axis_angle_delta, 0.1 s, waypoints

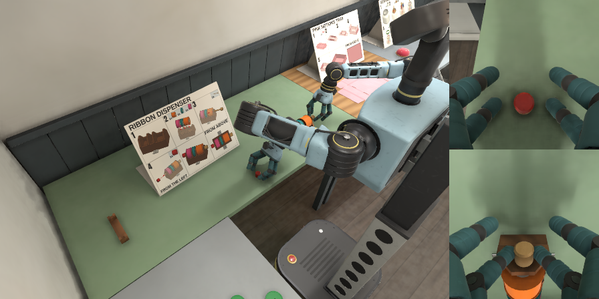R 415 -228 55, 1 25 -97, -100 4 0, 49, tips 19 -33 131, 19 32 131, -19 16 134, -19 -17 134. L 363 206 29, 3 74 -67, 100 -4 0, 48, tips 19 32 131, 19 -32 131, -19 -32 131, -19 32 131. Base. Camera -117 772 922, 53 -44 -72, -65 -76 -1

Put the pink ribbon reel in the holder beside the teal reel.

right position: 0.0 1.1 0.0; rotation: 0.95 -0.07 0.31 0.1; gripper: 4.9; thumb: 0.0 0.0 0.0; index: 0.0 0.0 0.0; middle: 0.0 -1.2 -0.4; ring: 0.0 1.3 -0.4
left position: 0.0 -0.1 0.1; rotation: -0.16 0.97 -0.17 0.4; gripper: 4.9; thumb: 0.0 0.0 0.0; index: 0.0 -0.1 0.0; middle: 0.0 0.0 0.0; ring: 0.0 0.0 0.0
base: 0.0 0.0 0.0
